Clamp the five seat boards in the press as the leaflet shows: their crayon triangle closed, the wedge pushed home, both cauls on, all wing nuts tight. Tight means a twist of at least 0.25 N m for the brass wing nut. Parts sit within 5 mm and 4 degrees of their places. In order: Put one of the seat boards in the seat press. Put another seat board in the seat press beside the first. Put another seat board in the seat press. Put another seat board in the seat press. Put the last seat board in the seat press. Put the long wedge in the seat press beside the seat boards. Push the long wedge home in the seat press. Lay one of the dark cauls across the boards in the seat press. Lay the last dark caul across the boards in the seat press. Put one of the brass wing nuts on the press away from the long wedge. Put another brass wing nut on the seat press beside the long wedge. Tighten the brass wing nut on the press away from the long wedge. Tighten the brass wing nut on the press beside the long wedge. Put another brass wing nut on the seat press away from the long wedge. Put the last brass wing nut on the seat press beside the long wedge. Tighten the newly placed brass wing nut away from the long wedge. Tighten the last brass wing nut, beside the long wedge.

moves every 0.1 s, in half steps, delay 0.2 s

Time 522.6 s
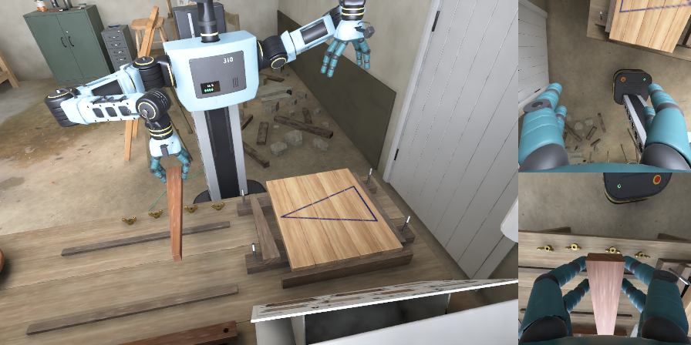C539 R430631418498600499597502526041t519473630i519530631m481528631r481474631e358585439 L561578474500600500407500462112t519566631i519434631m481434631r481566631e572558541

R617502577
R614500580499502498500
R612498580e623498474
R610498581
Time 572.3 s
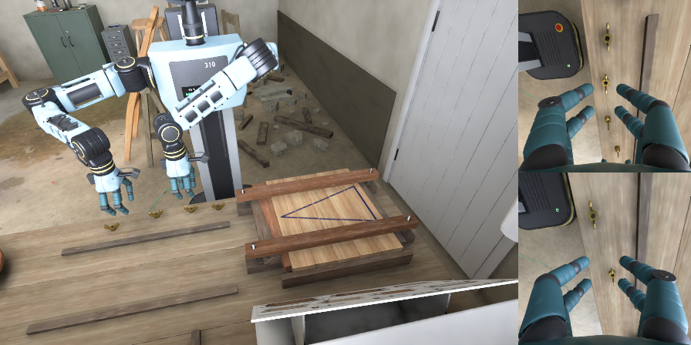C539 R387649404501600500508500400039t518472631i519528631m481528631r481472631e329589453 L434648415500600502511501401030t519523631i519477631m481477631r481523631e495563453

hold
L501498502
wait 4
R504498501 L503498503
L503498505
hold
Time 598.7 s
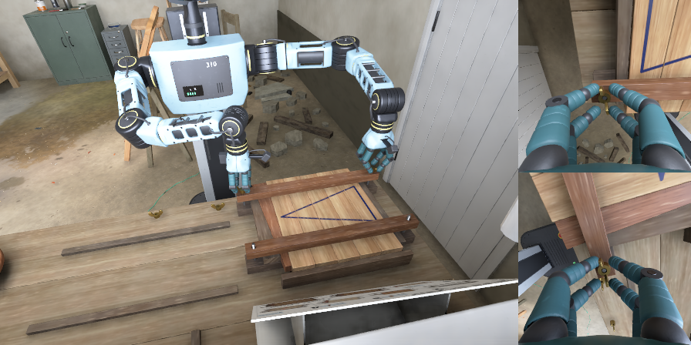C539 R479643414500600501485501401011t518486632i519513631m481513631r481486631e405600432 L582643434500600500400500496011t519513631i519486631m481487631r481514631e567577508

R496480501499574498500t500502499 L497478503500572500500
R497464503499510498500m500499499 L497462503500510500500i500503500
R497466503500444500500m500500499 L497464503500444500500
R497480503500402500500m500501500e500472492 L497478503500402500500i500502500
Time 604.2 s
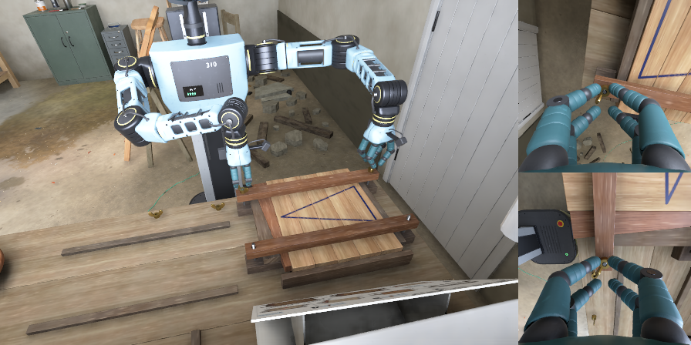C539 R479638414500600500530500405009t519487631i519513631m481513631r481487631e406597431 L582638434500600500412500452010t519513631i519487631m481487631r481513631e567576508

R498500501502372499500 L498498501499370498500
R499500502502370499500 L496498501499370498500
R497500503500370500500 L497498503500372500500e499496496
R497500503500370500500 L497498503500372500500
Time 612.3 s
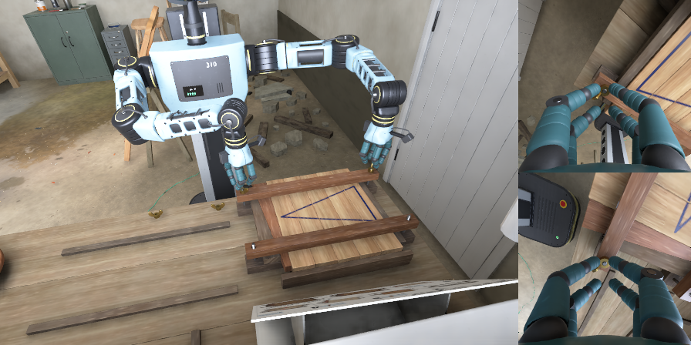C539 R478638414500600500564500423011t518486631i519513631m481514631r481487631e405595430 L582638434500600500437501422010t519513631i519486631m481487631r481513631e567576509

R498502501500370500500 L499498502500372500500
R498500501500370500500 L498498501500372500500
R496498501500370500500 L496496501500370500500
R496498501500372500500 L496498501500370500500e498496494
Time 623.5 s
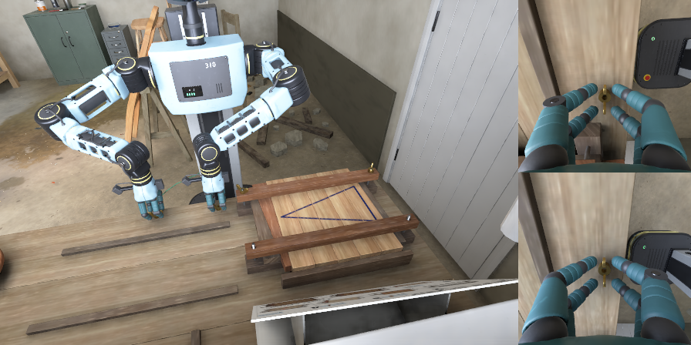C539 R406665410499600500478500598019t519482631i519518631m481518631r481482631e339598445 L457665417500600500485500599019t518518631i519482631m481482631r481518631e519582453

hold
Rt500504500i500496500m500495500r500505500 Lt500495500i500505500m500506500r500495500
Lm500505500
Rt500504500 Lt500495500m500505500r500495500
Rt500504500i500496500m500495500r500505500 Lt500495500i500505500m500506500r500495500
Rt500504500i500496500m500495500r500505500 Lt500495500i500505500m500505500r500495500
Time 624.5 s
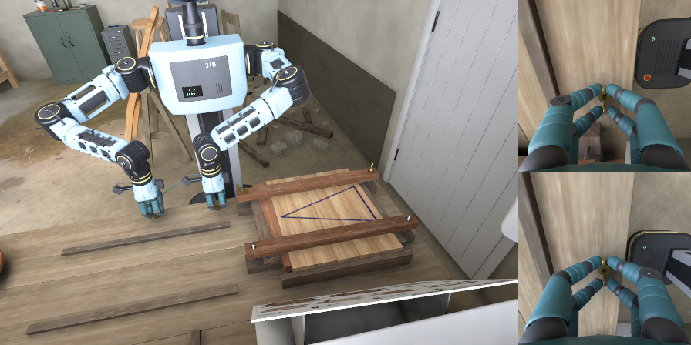C539 R407665410499600500478500598005t519490631i519511631m481509631r481490631e339598445 L457665417500600500485500599002t518509631i519490631m481491631r481510631e519582453

Rt499500500i500500501m500498499r500502499 Lt500485491i500524486m500524486r500476486
Rt500510495i500485492m500482491r500517491 Lt500476484i500536473m500536473r500464473
Rt500519488i500470480m500468479r500532479 Lt500474482i500538470m500538469r500462469
Rt500526483i500462470m500461469r500539469 Lt500475483r500463470
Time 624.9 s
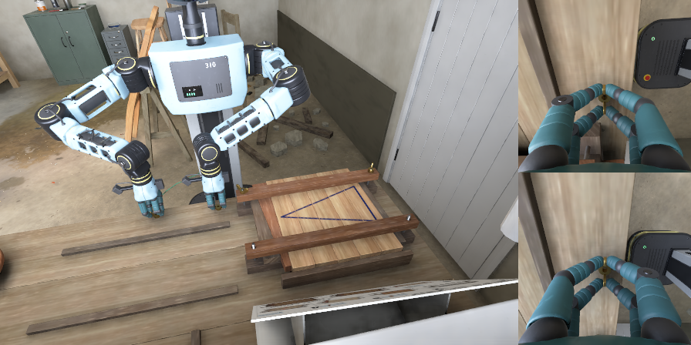C539 R407665410499600500478500598002t518492631i519510631m481509632r481491631e339598445 L457665417500600500485500599000t518507630i519492631m481493631r481507631e519582453

Ri500464472
Rt500524484
Rr500537470
R501490502t500523485 L502490501
R500476500 L502474501
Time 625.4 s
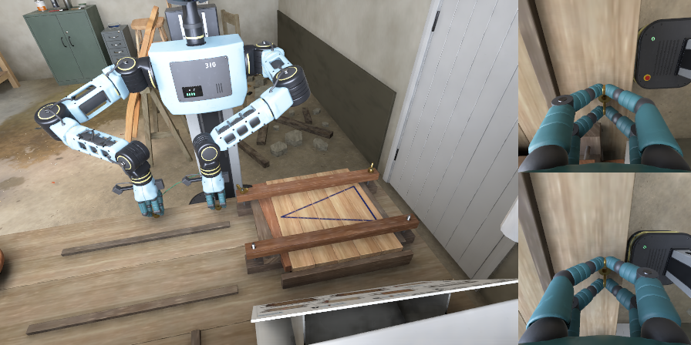C539 R407665410499600500478500598000t518494629i519507630m481507631r481493630e339598445 L457665417500600500485500599000t518506630i519493630m481493631r481507630e519582453

R499448498 L502444501
R499418498 L502410501
R521398492500494500500 L507380502500496500500
R558396483500484500500 L514360505500488500500e523428517
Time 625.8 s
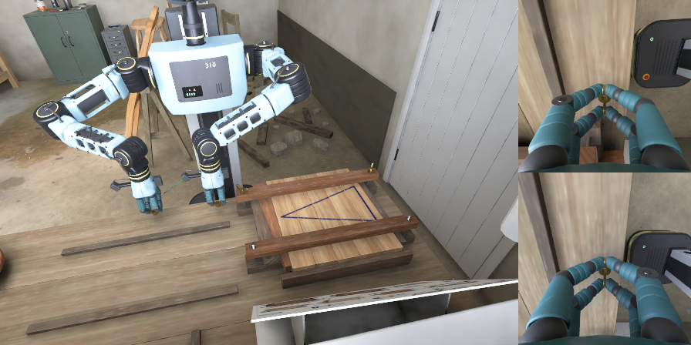C539 R406659409499600500478500598000t518494629i519507630m481507631r481493630e339597445 L457659417500600500485500599000t518506630i519493630m481493631r481507630e520580453

R596408473500474500500 L532370504500462500500
R621428466501468502500 L555404504500428500500
R632440465501464502500 L569444504502400499500
R633440465500464500500 L576470505502386501500
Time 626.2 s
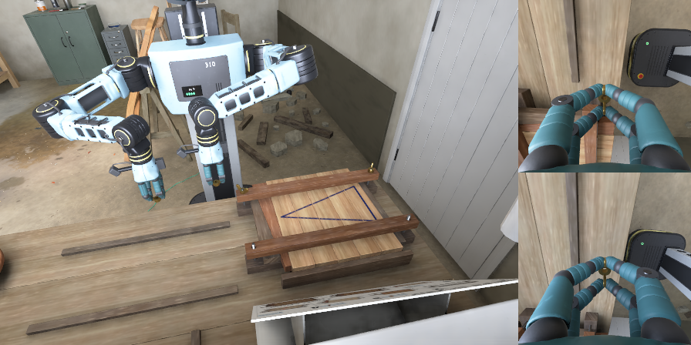C539 R417642405500600500468500595000t518494629i519507630m481507631r481493630e345592439 L461636417500600499472501596000t518506630i519493630m481493631r481507630e524569456

R632438467499464498500 L576482507502382499500e548480533
R631438470499464498500 L576488505500382500500t500476485e547480535
R625442471498466499500 L574488507500382500500
R617444471498468499500 L574490507500382500500
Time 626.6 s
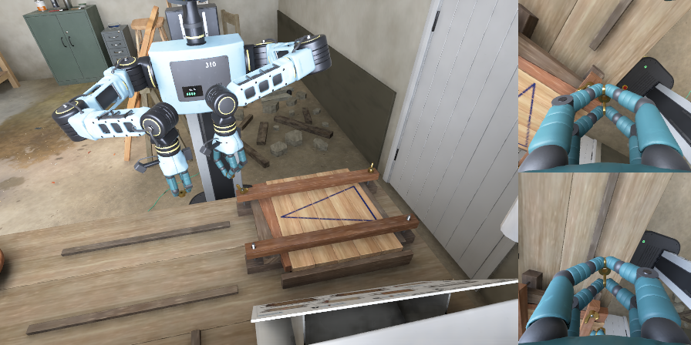C539 R443630398499600501446499584000t518494629i519508630m481507631r481493630e374588427 L475631418500600499412500548000t518506630i519493631m481493631r481507630e536563463

R595452477498472499500 L575490509502382499500
R568466484498480499500 L577490511502382499500
R541480491496488499500 L577490509502382499500e538488542
L576488507502382499500
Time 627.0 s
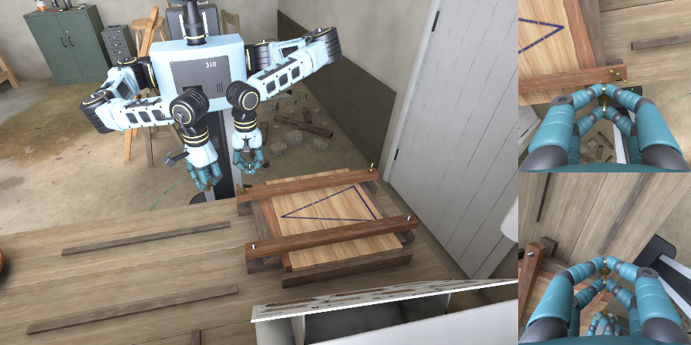C539 R460622394499600501433498574000t518494629i519508630m481507631r481493630e390583426 L487629419500600500401500486000t518506630i519493631m481493631r481507630e542561469

R504496499498498499500 L577488502501382498500
L580490498499382498500
R498500501499500498500 L580492496499382498500
L580494498500382500500e521496532
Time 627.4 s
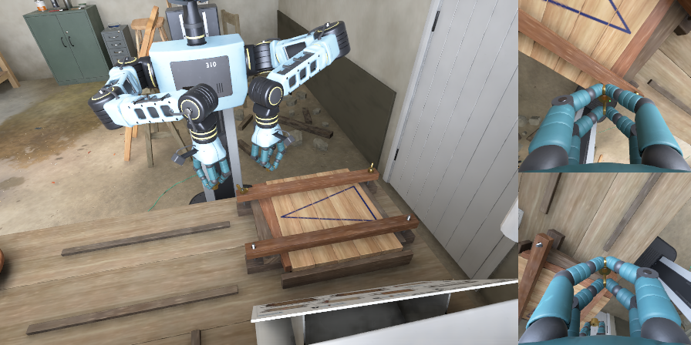C539 R464621393499600500430499572000t518494629i519508630m481507631r481493630e397581427 L501627420499600500436500423000t518506630i519493631m481493631r481507630e549559477

Re502492499 L576494499502382499500
L574492499502382499500
L574492499501384498500
L574492499501382498500
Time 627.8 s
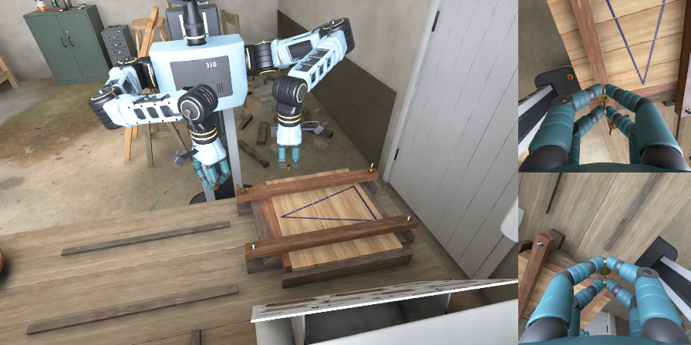C539 R464621393499600500430500572000t518494629i519508630m481507631r481493630e396581427 L516627419499600500504500400000t518506630i519493631m481493631r481507630e554559484

L576492497499382498500
L578494496499382498500e515514517
Rt500522486i500464471m500462468 L580494496500382500500
L580494496502382499500
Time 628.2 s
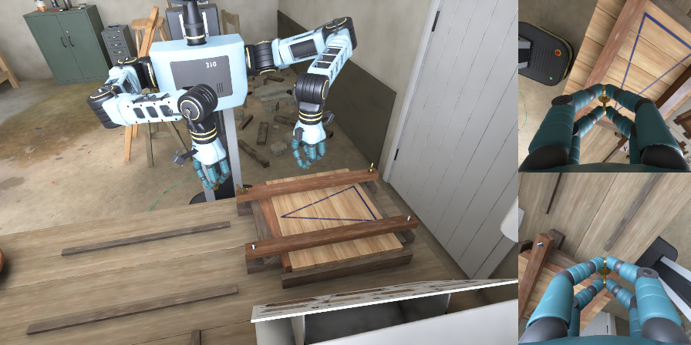C539 R464621393500600500430500572000t518494629i519508630m481507631r481493630e396580427 L530625418499600500570500428000t518506630i519493631m481493631r481507630e557559488

L580490496500382500500t500477485i500537469m500538468r500464471
L578488496499384498500e508516506
L578488496499384498500e505512505
L577490494501382498500
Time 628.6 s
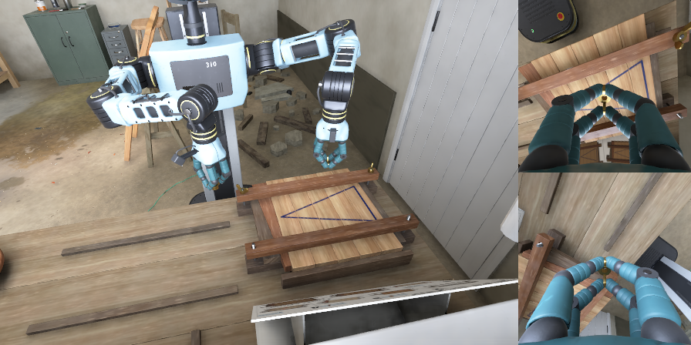C539 R464621393500600500430500572000t518494629i519507630m481506631r481493630e396580427 L544624416499600500600501493000t518506630i519493630m481493631r481507630e560562492

L575492495502386499500
L569492494500392500500
L557492495499410498500
L541492498499432498500
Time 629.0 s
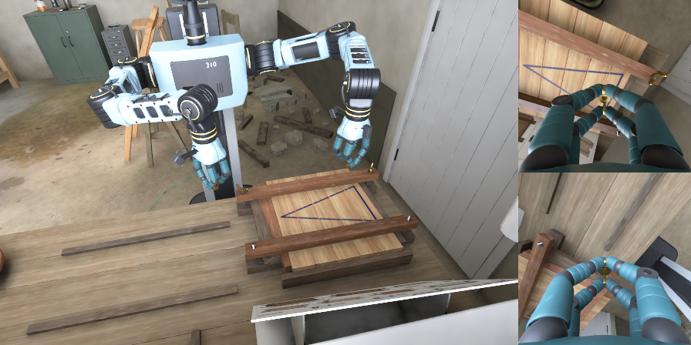C539 R464621393500600500430500572000t518494629i519507630m481507631r481493630e396580427 L559623415499600500580501560000t518506630i519493630m481493631r481507630e560563492

L522494498499458498500
L508496500499480498500
hold
hold
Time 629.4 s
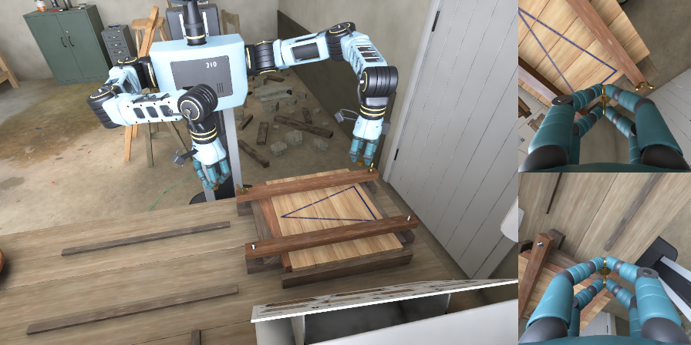C539 R464621393500600500430500572000t518494629i519507630m481506631r481493630e396580427 L566622414499600500550501587000t518506630i519493630m481493631r481507630e560564491

hold
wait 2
R494498502 L495498503
hold
hold
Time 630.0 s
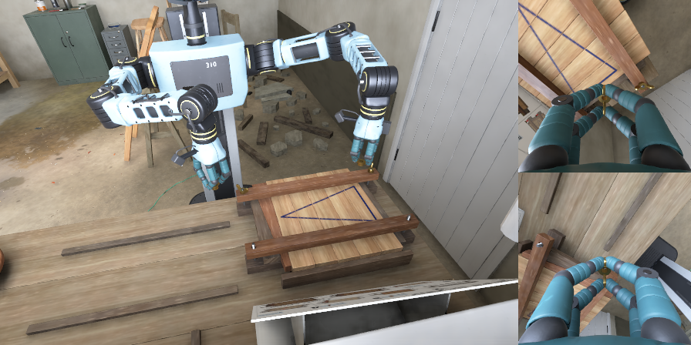C539 R464621393500600500430500572000t518494629i519507630m481506631r481493630e396580427 L566622414500600500549500587000t518506630i519493630m481493631r481507630e560563491

L496496501t500477486
hold
hold
B501500500
B507504500
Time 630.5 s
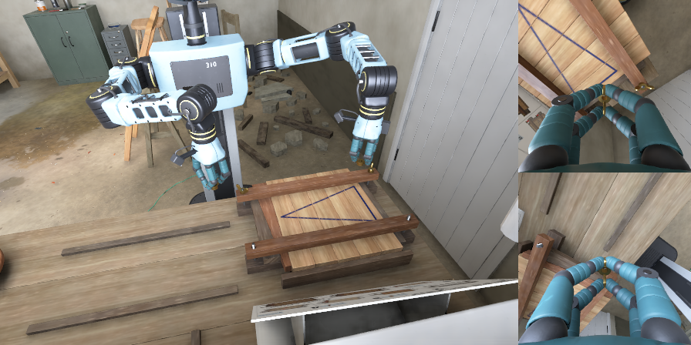C539 R464621393500600500430500572000t518494629i519507630m481506631r481493630e395580426 L566622414500600500549500587000t518506630i519493630m481493631r481507630e560563491

B517511499
R501502498 B529518499
B538523498
B544526498
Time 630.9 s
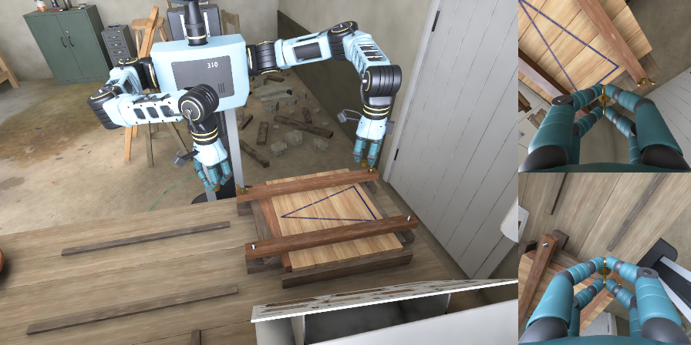C539 R467620389500600499430500572000t518494629i519507630m481507631r481493630e398580424 L569621411500600499549500587000t518506630i519493630m481493631r481507630e563563488

B546527498
Rt501522487 B544526498
B539523498
B530518499
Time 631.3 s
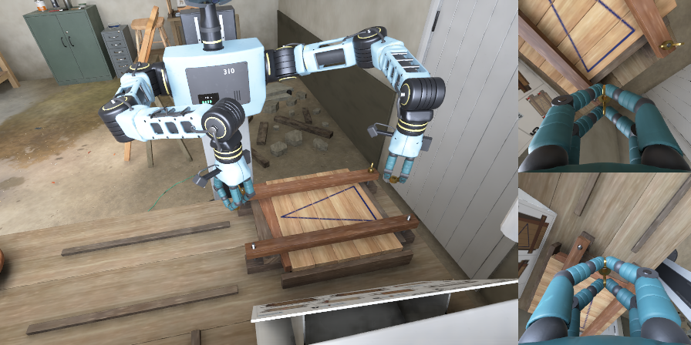C539 R482621372499600500431500572000t518494629i519507630m481506631r481493630e412580409 L584622393500600500550500587000t518506630i519493630m481493631r481507630e577563472

B518511500
hold
hold
hold
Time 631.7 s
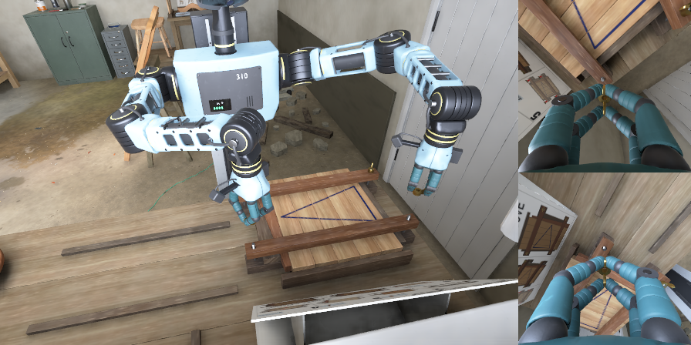C539 R491621362499600500431499572000t519494629i519507630m481506631r481493630e421580397 L593623383500600500550500587000t518506630i519493630m481493631r481507630e587563461

hold
hold
hold
hold
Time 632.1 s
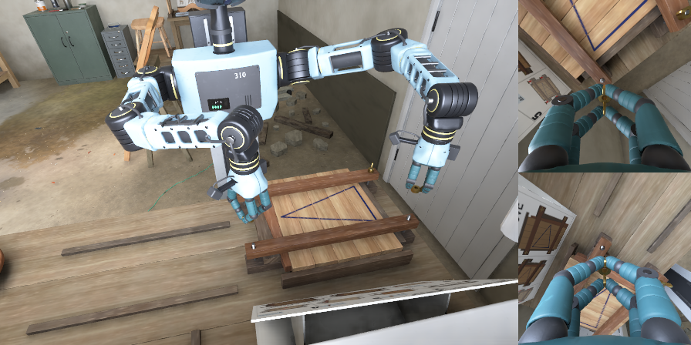C539 R490621363500600500431500572000t519494629i519507630m481506631r481493630e422580397 L592622384500600500550500587000t518506630i519493630m481493631r481507630e587563461

Lt500478487m500538467
hold
hold
R499508502497500503500 L496506501497500495500
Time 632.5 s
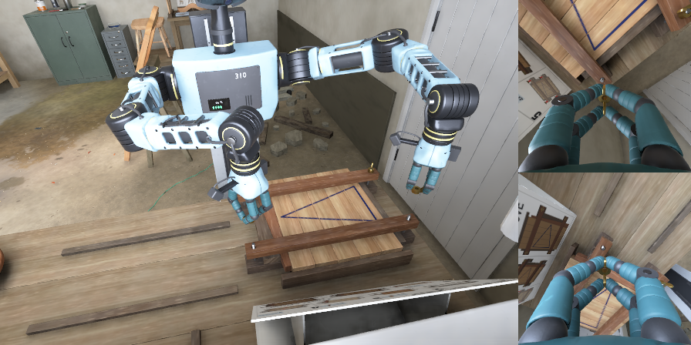C539 R490621363500600500431500572000t519494629i519507630m481506631r481493630e422580397 L592622384500600500550500587000t518506630i519493630m481494631r481507630e587563461

R499518504492500508500 L494516502495500489500
R502534508484500517500 L491532504489500480500
R504546509477500523500 L489546505485502473500e515524519
R506558509472500528500 L487554505481502466500e519534524
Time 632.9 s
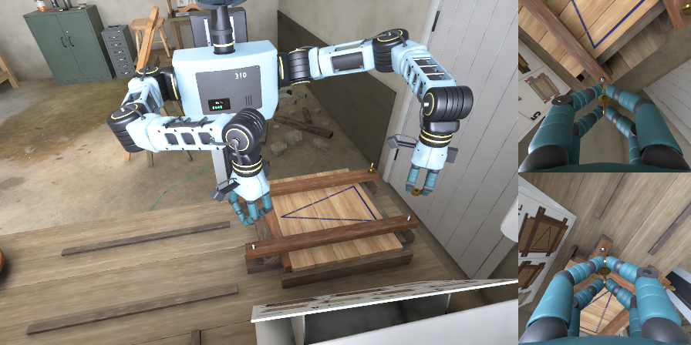C539 R490623363496600497431500572000t519494629i519507630m481506631r481493630e422580397 L592624383504600498550500587000t518506630i519493630m481494631r481507630e587564461

R508562506472500528500 L486556504479502466500e515534519
R507554504477500523500 L488548501483502474500e509524512
R503544503485500514500 L483540498487504483500e507538502
R499536502490500509500 L488532501493502487500e512576505
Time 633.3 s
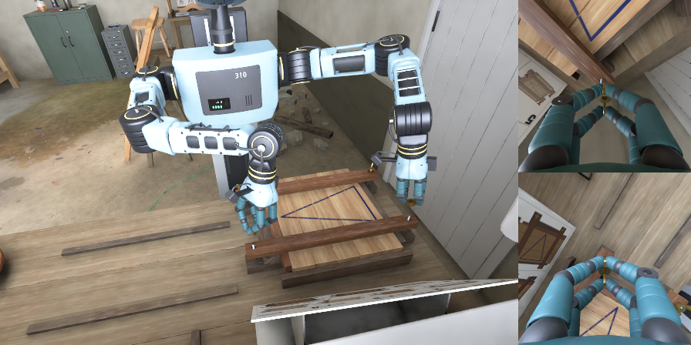C539 R491633364480596481431500572000t519494629i519507630m481506631r481493630e428582398 L591634383523596486551500586000t518506630i519493630m481494631r481507630e590568466

R498532501493500506500t500521487i500463470m500462467 L497528503496500493500e510576506
R498526499 L507524504e505552505
R498520501 L506520500498498499500e502524499
R496516499 L504514499e501512496
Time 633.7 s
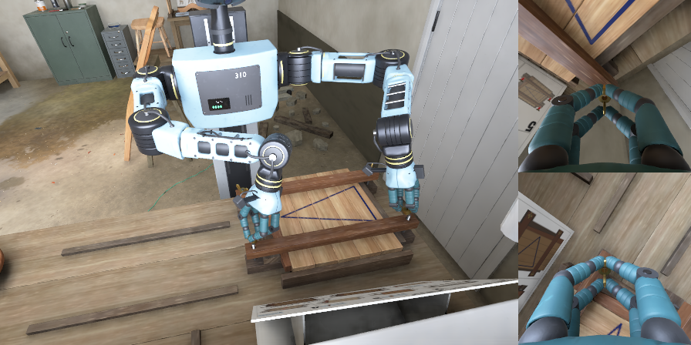C539 R491640363474593476431500573000t519494629i519507630m481506631r481493630e431584400 L589640383530594482552500586000t518506630i519493630m481494631r481507630e592578467

R493510498 L501508498e499506496
R493508496 L504506499e498504494
R495504495 L507506496e498504494
R492502494 L509506496
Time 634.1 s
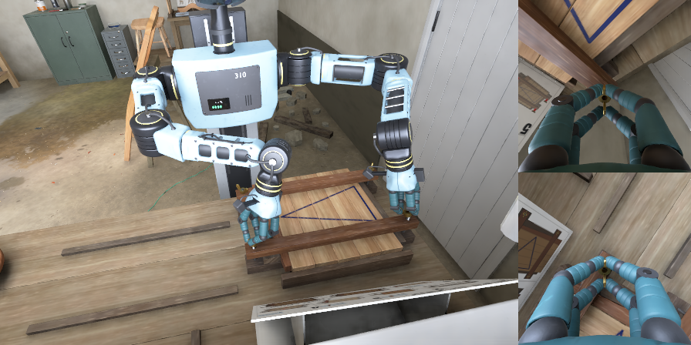C539 R491643363474593475431500572000t519494629i519507630m481506630r481493630e432586400 L590642383531593481551500586000t518506630i519493630m481494631r481507630e592581467

R490502492501500498500 L507506494503500503500
R490502492505500495500 L503500495503500505500
R487500491510500489500 L505498497507500511500
R489498490515500486500 L507498496511498518500
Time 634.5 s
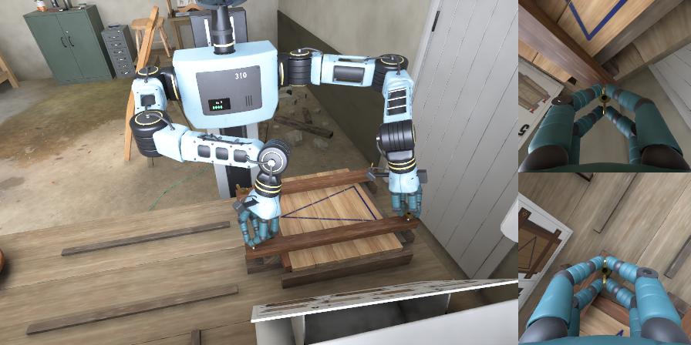C539 R491643363476594476431500572000t519494629i519507630m481506630r481493630e430586399 L591642382529594482551500586000t518506630i519493630m481494631r481507630e592582466

R487500491518500481500t500524484i500465472m500463470 L507500496514498523500
R487500491520502480500 L507500496515500525500
R487500491521502478500 L505500497515500525500
R490500492521502478500 L504500499515500525500
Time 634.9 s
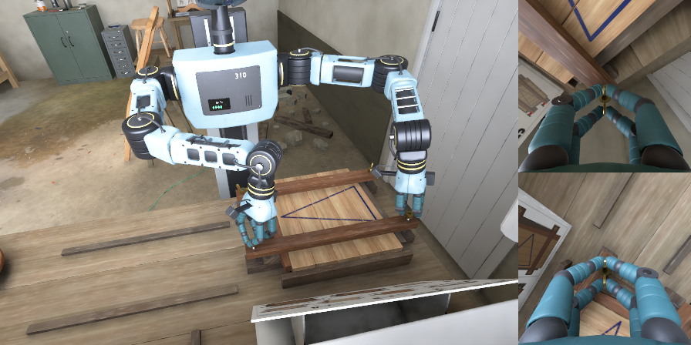C539 R490642362485598485430500572000t519494629i519507630m481506630r481493630e427587399 L592642382518598489550500586000t518506630i519493630m481494631r481507630e591582464

R490500494518500481500 L502498499514498521500
R493500496513500486500 L500496500510498516500
L498496501504500509500
hold
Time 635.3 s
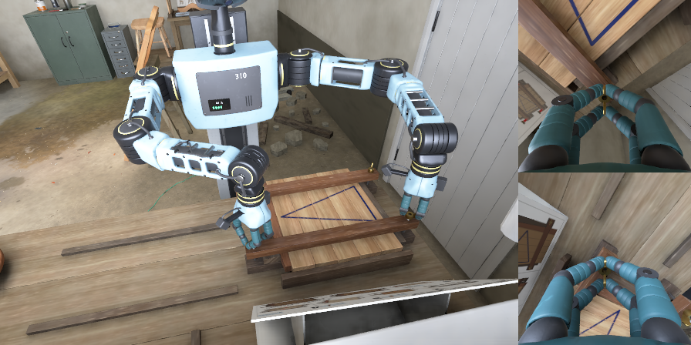C539 R490642362498600498431500572000t519494629i519508630m481506630r481493630e422589398 L593643382503600498550500587000t518506630i519493630m481494631r481507630e589582460

hold
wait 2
R494500500500500500500t500514492i500478487m500477486r500523486 L497498503502500499500t500487494i500523486m500524485r500477487
R494500502t500501499i500498499m500498499r500502499 L497500503t500499500i500502499m500502499r500498499
Rt500498500i500502500m500502500r500498500 Lt500502500i500498500m500498500r500502500
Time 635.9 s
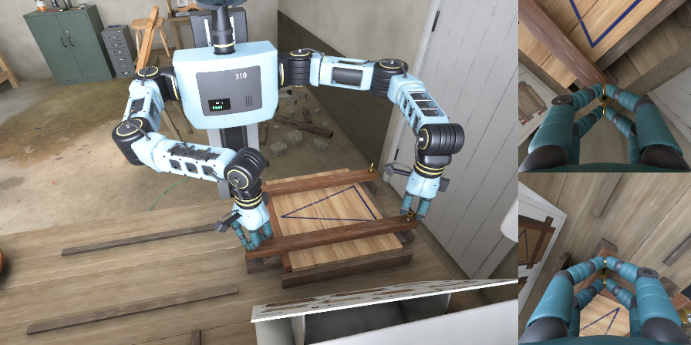C539 R490642361500600500431500572000t519494629i519508630m481506630r481493630e421590398 L593643381500600499550501586000t518506630i519493630m481494631r481507630e589582459

R494498502500508500500t500497500i500504500m500504500r500497500 L495500503500508500500t500504500i500496500m500496500r500504500
R494498502500546500500 L495498503500546500500
R496498501500590500500e502498501 L495498503500590500500
R496496501500622500500i500500499 L497498503500620500500r500501500
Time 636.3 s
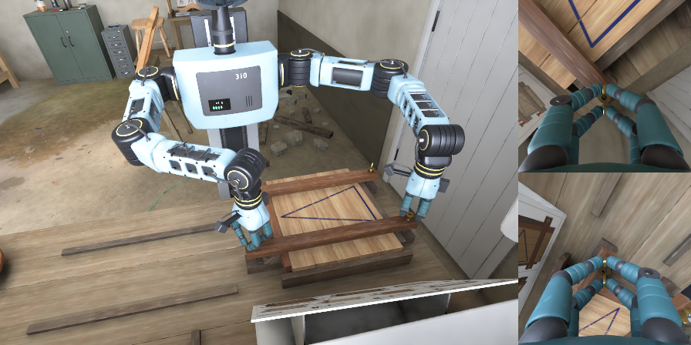C539 R490643361500600500432500573002t519491630i519510630m481509631r481490631e421590398 L592643382500600500551500586003t518509631i519490631m481491631r481510631e589582458

R496496501498634501500i500499500 L499498502500632500500r500500499
R496498501500636500500t500502499 L498498501500634500500i500501499r500499499
R497498503500636500500 L496498501500636500500
R499500502500636500500m500498499 L496498501500636500500r500498499
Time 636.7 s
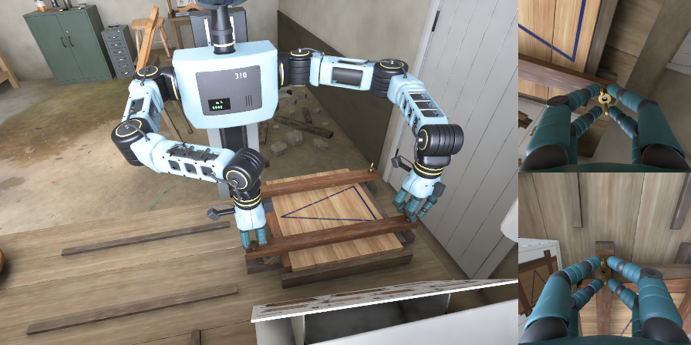C539 R489642361499600500499500600006t519489630i519511630m481512631r481490631e420591398 L592643382500600500596500529008t518511631i519487631m481489631r481513631e589583459

R499498502500634500500m500497499e506502500 L497498503500636500500i500502499
R498498501500634500500t500502499 L497498503500636500500i500502499r500497499
R498498501500636500500m500497499 L496498501500636500500r500496499
R498498501500636500500 L496498501500636500500i500502499e498494494
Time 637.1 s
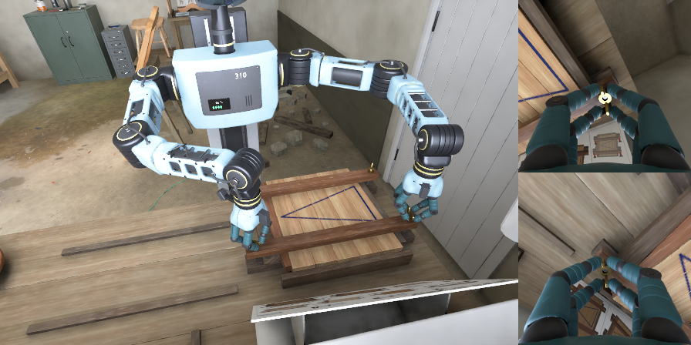C539 R488643361499600500566500575005t519489630i519511630m481512631r481490631e421592398 L592643382500600500591500457008t518511631i519487630m481489631r481514631e589583459

R498500501500636500500t500502499m500496499 L498498501500636500500i500501500
R499500502500636500500 L498498501500636500500r500496498
R499500502500636500500e505506503 L498498501500634500500r500496498
R496500501500636500500m500497499 L496498501498634501500r500496498
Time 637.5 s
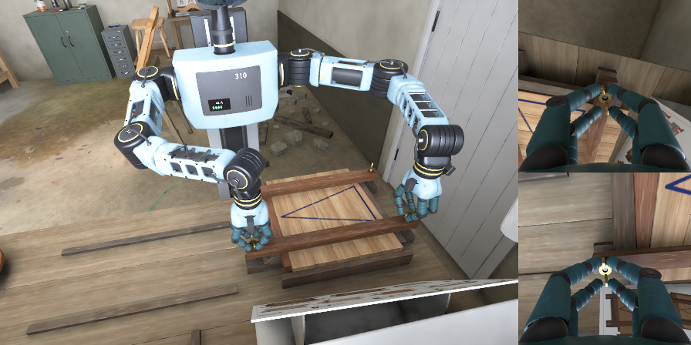C539 R488642362500600501600500501004t519490629i519510630m481512631r481490631e421593398 L591643382500600501529501404007t518511631i519488630m481489631r481513631e589582458

R496500501500636500500t501502499 L496498501498636501500
R496500501500634500500 L499498502498636501500
R498500501498634501500 L499498502500636500500
R499500502498636501500t500501500e503508503 L499498502500636500500i500503500
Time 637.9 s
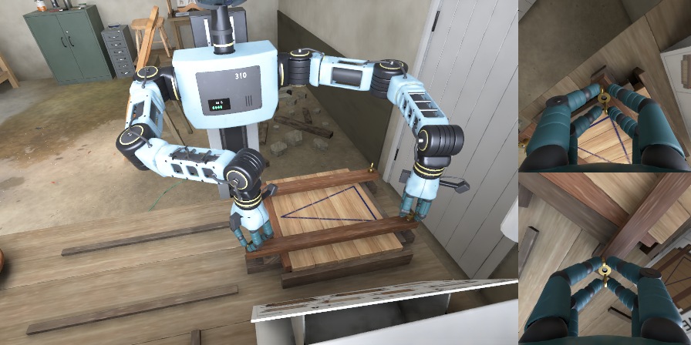C539 R488643362500600501568501426004t519490629i519510630m481510631r481490631e422595399 L591643382500600501449500414008t518511631i519487630m481489631r481512630e589583458

R499500502498636501500 L499498502500636500500r500497500
R498500501499636498500 L499498502500636500500i500503499
R498500501499636498500m500499499 L498498501500634500500
R498500501500636500500t499502500 L498498501500634500500
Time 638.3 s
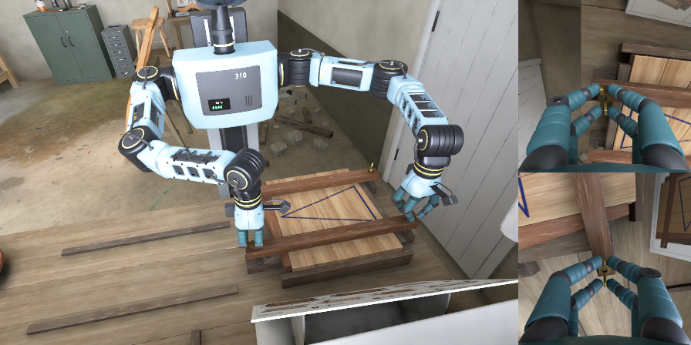C539 R489643363500600500491500400004t519490629i519510630m481510630r481490631e422597399 L592643382500600500402500481008t518511631i519487631m481489631r481511630e589583458

R497496503501624502500 L498494501500626500500i500503499r500498500e499492496
R496480501498574501500 L499476502500574500500
R496464501498510501500m500500501 L499458502500510500500i500503499r500499500
R496466501500444500500m500500501 L497462503500444500500r500498499
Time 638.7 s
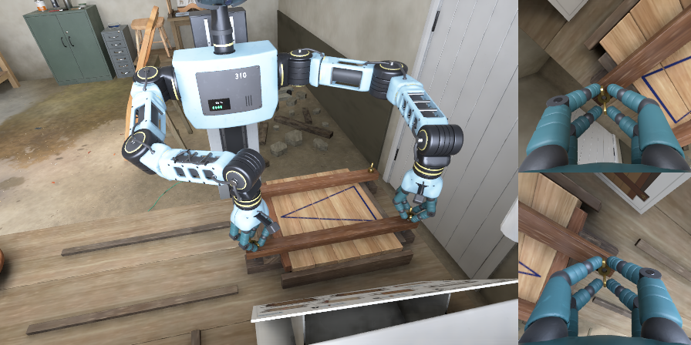C539 R489643362500600500421501439004t519490630i519510630m481510630r481490631e423600400 L592643382500600500419500559007t518511631i519488630m481489631r481511631e589583458

R497480503500402500500t500501499m500502501r500499500e500476494 L497478503500402500500t500501500i500501499m500499500r500500499
R499494502500378500500t500497500i500502500m500503500r500498500e498478494 L498494501500380500500t500502500i500498501m500498500r500502500
R498498501500372500500t500496501i500502501m500503500r500497500 L498498501500372500500i500497501r500503500
R499498502500370500500t500496502i500503501 L498500501499370498500r500503501
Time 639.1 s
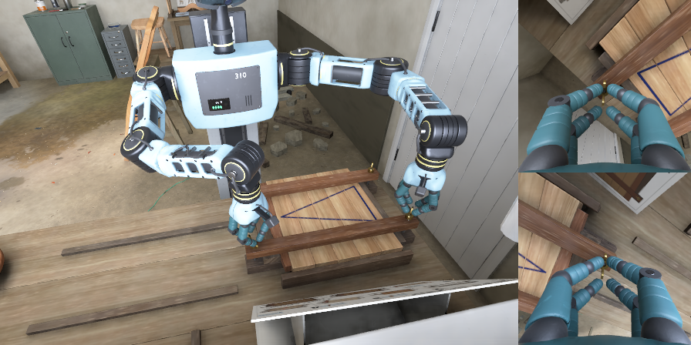C539 R489638362500600500432500427002t518492629i519510630m481510631r481490631e423597399 L592638382500600500411500545005t518511631i519490630m481489631r481510630e589581459

R499498502500372500500 L499500502499370498500i500498501m500499500
R499498502502370499500t500498501m500501501 L499498502499370498500t500501500
R498498501502370499500 L499498502500370500500
R498500501502370499500e499484498 L499498502500372500500i500499500
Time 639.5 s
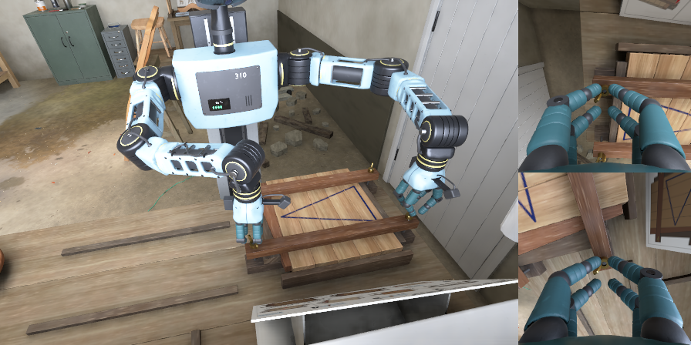C539 R489638363500600500515500401009t518487631i519513631m481513631r481487631e422594399 L592638382500600500409501458009t518513631i519487631m481487631r481513631e589581459

R498498501499372498500 L497498503500372500500
R497496503499372498500 L497498503499370498500
R497496503500372500500 L497498503499370498500e499496498
R497498503500370500500 L498498501500370500500
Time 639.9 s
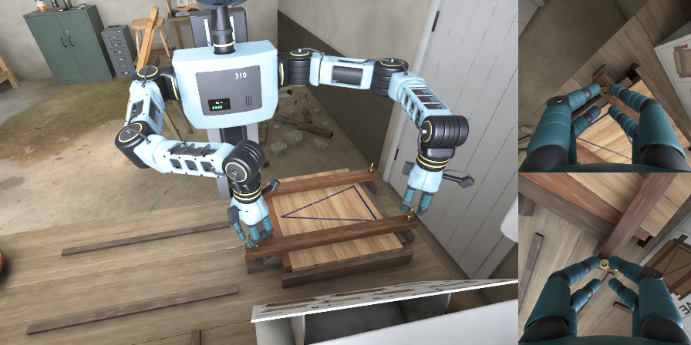C539 R488638362500600501575500434011t518486631i519513631m481513631r481487631e422592398 L592638382500600501457501410011t518514631i519487631m481487631r481513631e589581459

R499500502500370500500 L498498501500372500500
R499500502500370500500 L496500501500372500500
R499502502500378500500 L497502503499378498500
R499520502500416500500 L497520503500414500500
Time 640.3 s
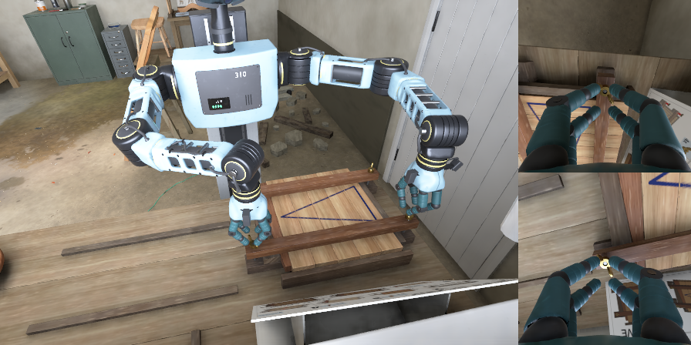C539 R488638362500600501600500508011t518486631i519513631m481513632r481487631e421591398 L592638382500600500535501406011t518514631i519486631m481487631r481513631e589581459

R499538502500466500500 L498536501500464500500
R498534501500534500500 L498532501500534500500
R496518501500588500500e501512502 L498516501500588500500
R497502503500622500500e504504499 L499502502500622500500e499496496
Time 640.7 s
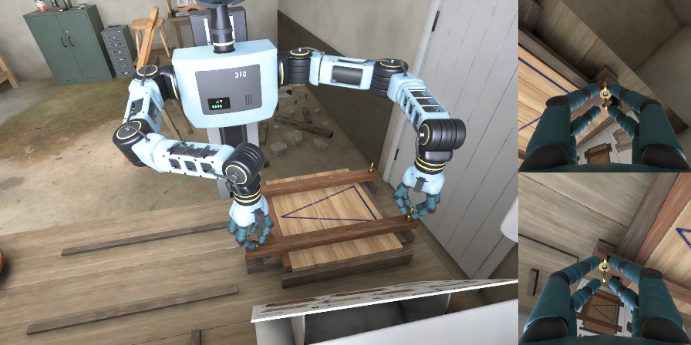C539 R488641361500600501581500559011t518486631i519513631m481513632r481487631e421592398 L591641382500600500580500440011t518514631i519486631m481487631r481513631e589582459

R497498503498632501500 L497500503500632500500
R499498502500634500500m500499499 L497498503500636500500
R499498502500634500500 L497498503500636500500i500501500
R499498502500636500500 L498498501500636500500r500498499
